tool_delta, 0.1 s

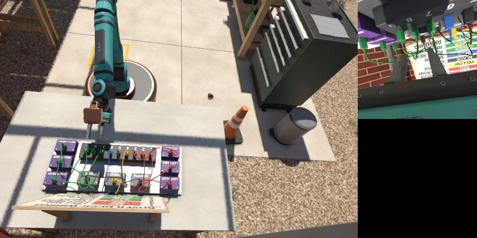R -257 925 437, -11 47 -87, 99 0 -13, 41. Camera 1889, 12 85 52, 99 -14 0

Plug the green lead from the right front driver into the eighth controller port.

R478499474500508500500
